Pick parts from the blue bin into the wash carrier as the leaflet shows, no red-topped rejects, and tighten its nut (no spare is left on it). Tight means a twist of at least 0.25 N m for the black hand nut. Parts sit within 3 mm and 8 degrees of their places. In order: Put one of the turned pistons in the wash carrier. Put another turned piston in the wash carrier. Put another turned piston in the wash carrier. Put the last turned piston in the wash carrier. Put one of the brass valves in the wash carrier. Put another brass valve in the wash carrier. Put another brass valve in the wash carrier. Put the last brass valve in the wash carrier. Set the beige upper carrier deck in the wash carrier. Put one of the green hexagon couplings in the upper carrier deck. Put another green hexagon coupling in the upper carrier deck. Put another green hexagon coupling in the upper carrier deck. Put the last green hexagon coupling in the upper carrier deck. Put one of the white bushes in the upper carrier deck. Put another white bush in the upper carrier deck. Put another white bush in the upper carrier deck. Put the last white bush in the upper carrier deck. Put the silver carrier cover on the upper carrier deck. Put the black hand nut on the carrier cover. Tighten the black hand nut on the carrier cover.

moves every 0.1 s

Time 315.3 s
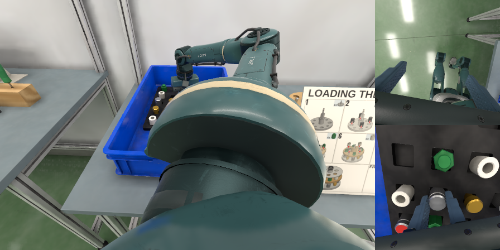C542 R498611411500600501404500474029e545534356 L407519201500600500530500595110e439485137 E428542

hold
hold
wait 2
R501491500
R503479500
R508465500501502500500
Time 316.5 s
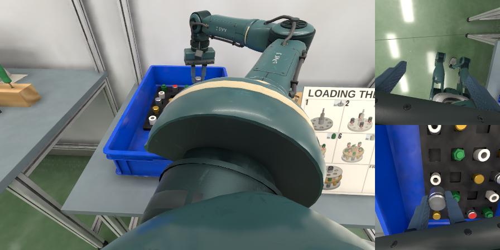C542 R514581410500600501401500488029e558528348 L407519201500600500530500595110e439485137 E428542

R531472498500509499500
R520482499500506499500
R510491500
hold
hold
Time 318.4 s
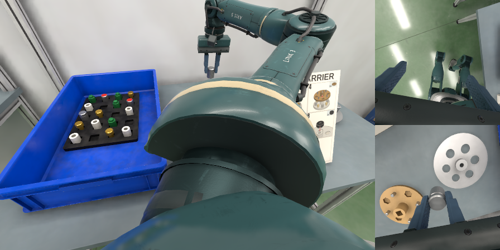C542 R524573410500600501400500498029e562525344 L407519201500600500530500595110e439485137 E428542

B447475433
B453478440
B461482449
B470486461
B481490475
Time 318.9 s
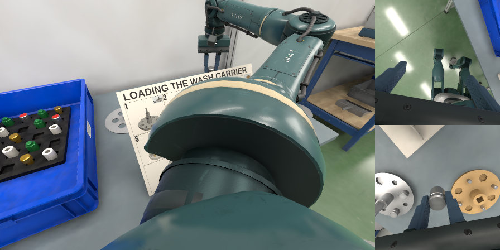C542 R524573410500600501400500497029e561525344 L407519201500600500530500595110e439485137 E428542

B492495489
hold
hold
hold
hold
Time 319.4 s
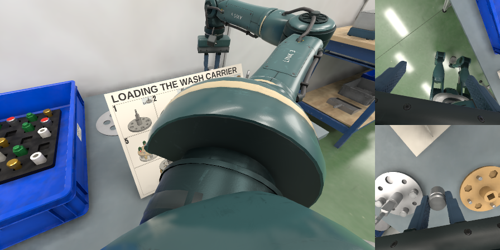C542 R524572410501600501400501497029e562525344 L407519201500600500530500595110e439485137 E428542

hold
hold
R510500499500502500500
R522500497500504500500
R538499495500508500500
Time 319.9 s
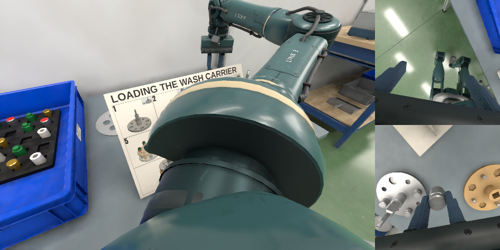C542 R529573409501600501400501500029e564524342 L407519201500600500530500595110e439485137 E428542

R552499494500511500500
R561499493500512500500e521499478
R563499492499512500500
R558501493499512500500
R549505495500510500500
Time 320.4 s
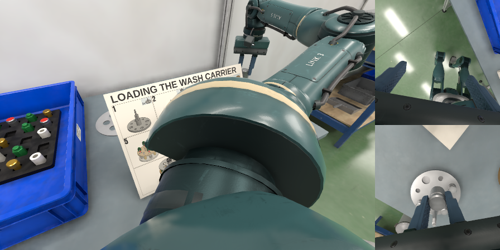C542 R560573406500600500403500522029e574523332 L407519201500600500530500595110e439485137 E428542

R532516497500506500500
R517529498500503500500
R506538500
R501542500e503519501
R499543500
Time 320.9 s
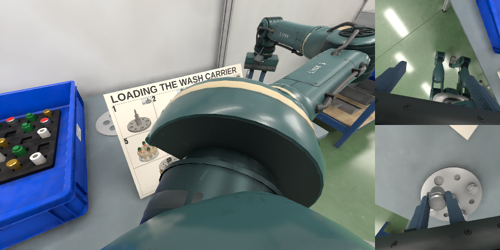C542 R569589405500600500404500528029e576529330 L407519201500600500530500595110e439485137 E428542

R500542500
R500535500
R500525500
R500513500
hold
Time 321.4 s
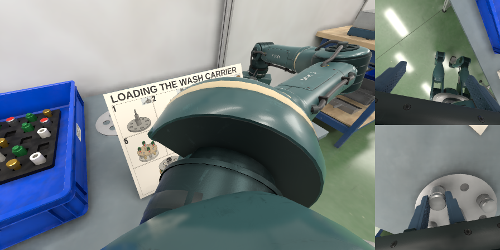C542 R569606405500600500404500528029e576535331 L407519201500600500530500595110e439485137 E428542

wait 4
R499499500
hold
hold
hold
R499503502
R499506505
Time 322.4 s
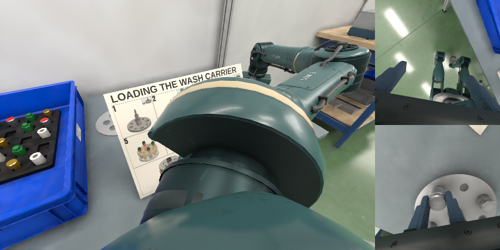C542 R569606405500600500404500528029e576535331 L407519201500600500530500595110e439485137 E428542

R500508504
R500509501
R500510500
R500509500
R500506500
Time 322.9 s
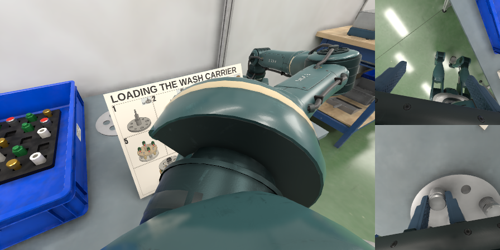C542 R569611406500600501404500528029e575537333 L407519201500600500530500595110e439485137 E428542

hold
hold
hold
R500500500499500500511
hold
hold
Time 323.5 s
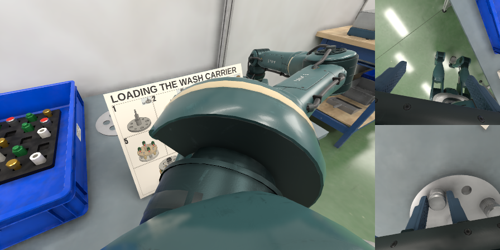C542 R569611406500600500404500528038e574538334 L407519201500600500530500595110e439485137 E428542

hold
R500495500
R500485500e502497497
R498471501500501500500e502491496
R494456503501503500500e501484497
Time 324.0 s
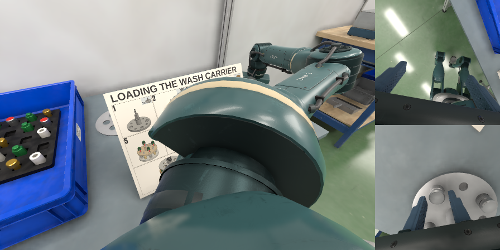C542 R569605406500600500404500529040e575536333 L407519201500600500530500595110e439485137 E428542

R486448507501506500504e496482504
R477447513500509500500
R475456515500509500500
R480471511500507500500
R487484506500505500500
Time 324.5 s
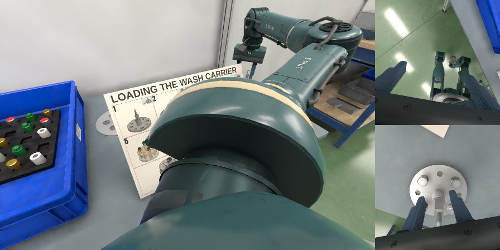C542 R559580412500600501409500541044e570527337 L407519201500600500530500595110e439485137 E428542

R494494503
R499499501
hold
hold
B503501504
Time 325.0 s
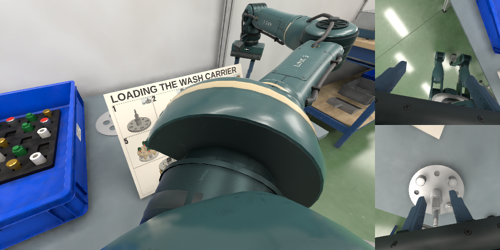C542 R557579413501600500410500543044e569526338 L407519201500600500530500595110e439485137 E428542

B510503514
B521507527
B531511541
B539514553
B545516562
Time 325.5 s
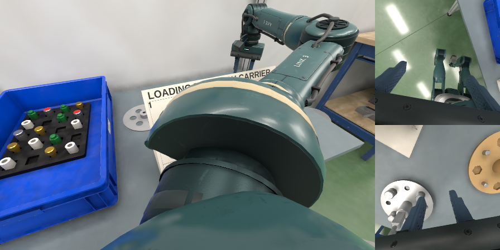C542 R557579413500600500410500543044e569526338 L407519201500600500530500595110e439485137 E428542

B550518568
B552519571
B552519572
B549518568
B544517562
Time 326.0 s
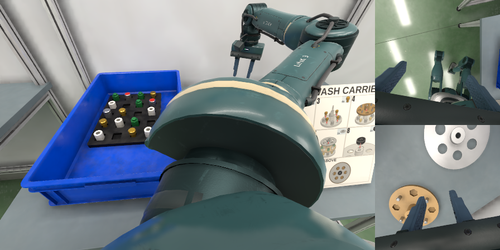C542 R557579412501600500410500543044e569526338 L407519201500600500530500595110e439485137 E428542

B537514552
B530510541
B521506528
B510503514
hold
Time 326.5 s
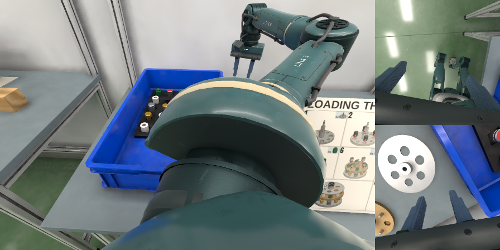C542 R557579412501600500410501543044e570526338 L407520201500600501530499595110e440485137 E428542

hold
hold
hold
hold
hold
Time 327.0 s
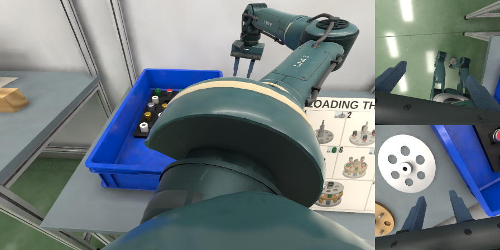C542 R557579413501600500410500543044e569526338 L407519201500600500530500595110e439485137 E428542

R491502504500502500500
R480504508500504500500
R465507515500507500500
R452509521500510500500
R444511524500512500500
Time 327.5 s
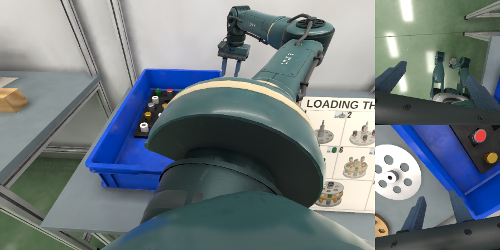C542 R543581419501600500415501552044e561528346 L407519201500600500530500595110e439485137 E428542

R441513525501512501500
R443516524501512501500
R448521522500511500500
R460529517500508500500
R475534511501505500500
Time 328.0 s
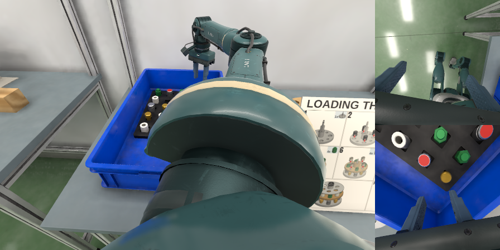C542 R514592430501600499428501569044e537537359 L407519201500600500530500595110e439485137 E428542

R488531506501503500500
R496524503
R499514501
R500504500
hold
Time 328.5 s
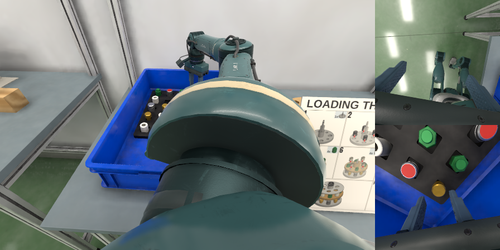C542 R511603432501600500430500571044e533541360 L407519201500600500530500595110e439485137 E428542

hold
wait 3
R501500500
hold
hold
hold
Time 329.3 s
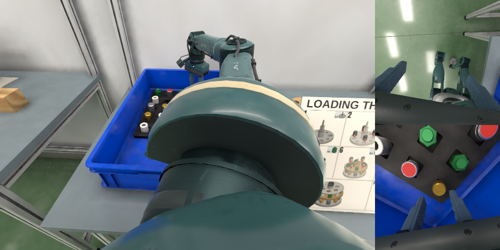C542 R511603432501600500429500571044e533540360 L407519201500600500530500595110e439485137 E428542

R495506500
R491512499
R493517499499500501500
R498519499499500501460
R500513500500500500460
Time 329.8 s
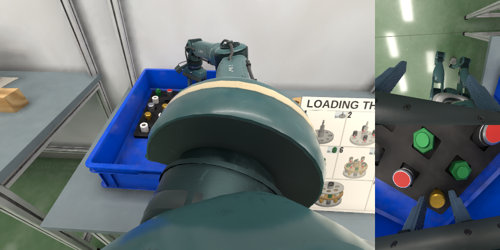C542 R509610432500600499429501571037e530543361 L407519201500600500530500595110e439485137 E428542

R500504500500500500460
R501499500500500500500
hold
hold
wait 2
R500490500
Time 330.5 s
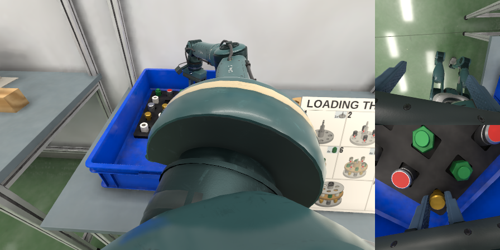C542 R509611432500600499429500571027e530543361 L407519201500600500530500595110e439485137 E428542

R501478499500502500500
R504463496501507500500
R508453492501513500500
R515451486500524501500e530484490
R522456480500534501500
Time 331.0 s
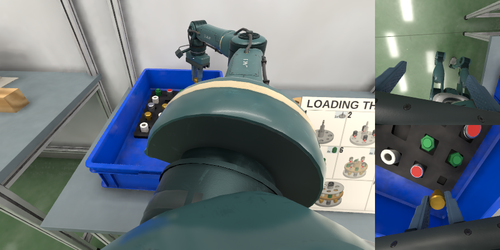C542 R513591428500600500446500584027e540536358 L407519201500600500530500595110e439485137 E428542

R526468476500540501500
R528478474500543501500
R528486474500544501500e534487478
R528492474500545501500
R528496474500545501500
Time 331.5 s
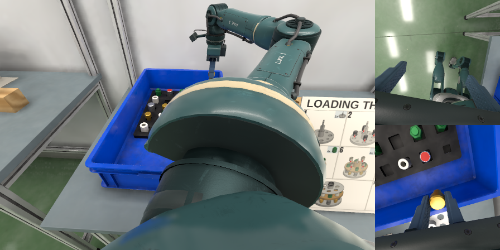C542 R528579415500600501524499597027e560527346 L407519201500600500530500595110e439485137 E428542

R528498474500545501500
R528499474500544502500e526493473
R528499474500544501500
R528500474500544501500
R527500476500543501500
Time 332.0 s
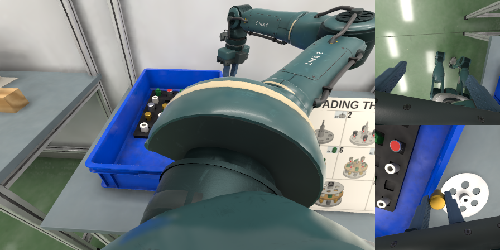C542 R543579400500600501589499546027e574522331 L407519201500600500530500595110e439485137 E428542

R522499480500535501500
R516499486500524500500
R508499493500513500500
hold
R500500500
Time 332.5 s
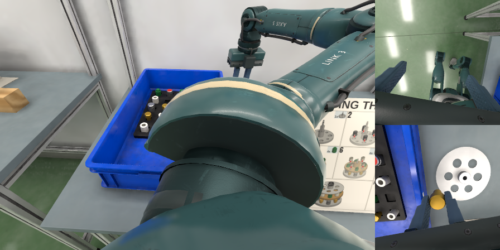C542 R551579394500600501600500508027e578519323 L407519201500600500530500595110e439485137 E428542

hold
B499500499
B493498494
B482495485
B469492474
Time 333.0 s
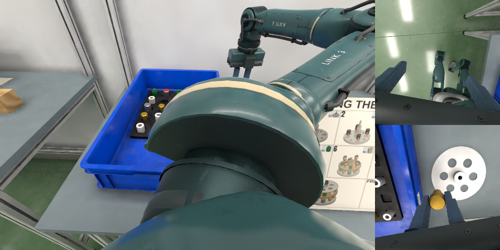C542 R551578394501600501600499508027e579519323 L407520201500600500530499595110e440485137 E428542

B458489464
B449487456
B444486451
B441485448
B441485449
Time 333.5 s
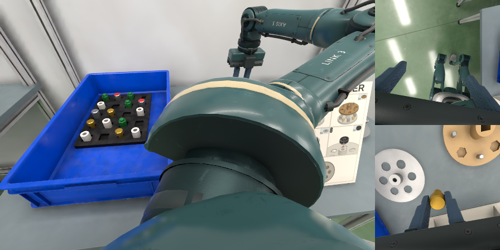C542 R551579394500600501600500508027e578519323 L407519201500600500530500595110e439485137 E428542

B443486451
B450488457
B459490464
B469492473
B481495483
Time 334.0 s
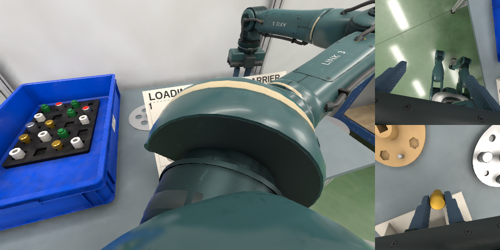C542 R551579394500600501600500508027e578519323 L407519201500600500530500595110e439485137 E428542

B493498493
hold
hold
hold
hold
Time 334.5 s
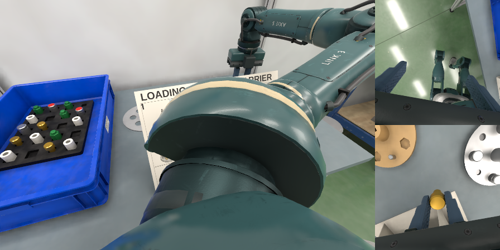C542 R551579394500600501600500508027e578519323 L407519201500600500530500595110e439485137 E428542

hold
R501499500500501500500
R508499500500508500500
R516500499500518500500
R526500498500529501500
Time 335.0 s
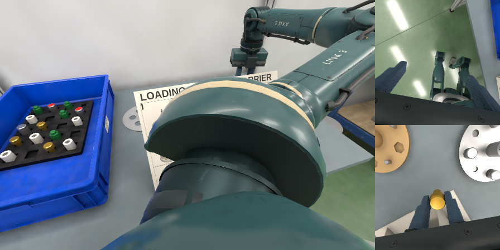C542 R554579394501600501600499495027e578518322 L407519201500600500530500595110e439485137 E428542

R535499498501538501500
R539499498501542501500e504496490
R540499498500543500500e503498492
R539499498500544500500e502498494
R539499498501544500500e502499496
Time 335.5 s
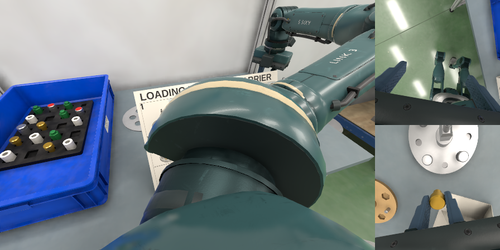C542 R575578393500600501567500426027e580516317 L407519201500600500530500595110e439485137 E428542

R540499498501544500500e501499498
R540499498500543501500
R539500498500543501500
R539501498501544500500
R539507498501543500500
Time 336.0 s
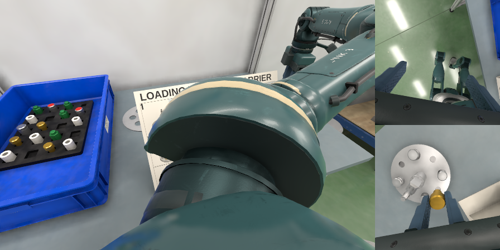C542 R597579392500600501489501401027e580516318 L407519201500600500530500595110e439485137 E428542

R537515498500540500500
R529526499500532500500
R519535499501521500500
R510540499501511500500
R503541500e504525505
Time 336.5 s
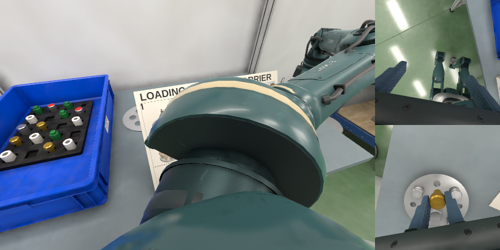C542 R610594391500600501441501419027e580526322 L407519201500600500530500595110e439485137 E428542

R500534501
R500525501
R500512500
hold
R500500499
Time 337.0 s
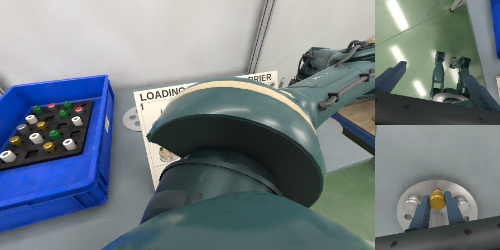C542 R610606391501600501441501419027e581533324 L407519201500600500530500595110e439485137 E428542

hold
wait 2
R499499500
R498499500
hold
hold
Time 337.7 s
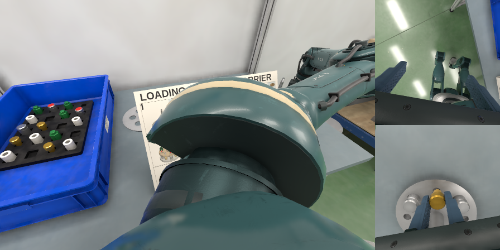C542 R610606391501600501441501419027e581532323 L407519201500600500530500595110e439485137 E428542

hold
R501502502499500501500
R501505503498500502500
R500508503499500502500
R500509501
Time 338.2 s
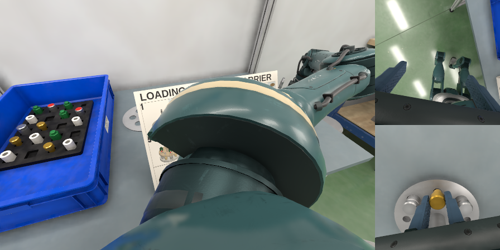C542 R610608392498600499441498419027e579535326 L407519201500600500530500595110e439485137 E428542

R500509499
R499509500
R500506500
hold
hold
R500500500500500500511
